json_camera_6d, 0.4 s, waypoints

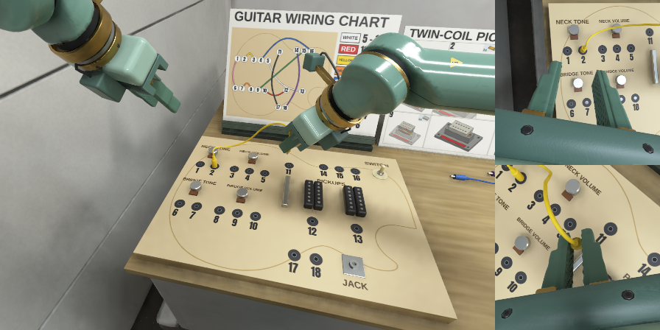R 82 -41 473, -39 32 86, 73 -46 50, 11. L -138 -103 387, 26 26 93, 89 30 -33, 33. Base. Head 2 42. Camera 408, 0 -74 -67
{"right": {"position": [0.082, -0.041, 0.473], "rotation": [-0.558, -0.828, 0.057, 0.733, -0.459, 0.503], "gripper": 0.011}, "left": {"position": [-0.138, -0.103, 0.387], "rotation": [0.368, -0.917, 0.155, 0.893, 0.302, -0.333], "gripper": 0.033}, "base": [0.000, 0.000, 0.000], "head": [0.036, 0.734]}

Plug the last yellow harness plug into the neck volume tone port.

{"right": {"position": [0.074, -0.045, 0.480], "rotation": [-0.532, -0.843, 0.074, 0.760, -0.437, 0.480], "gripper": 0.000}, "left": {"position": [-0.138, -0.102, 0.387], "rotation": [0.367, -0.917, 0.155, 0.894, 0.302, -0.332], "gripper": 0.033}, "base": [0.000, 0.000, 0.000], "head": [0.037, 0.734]}
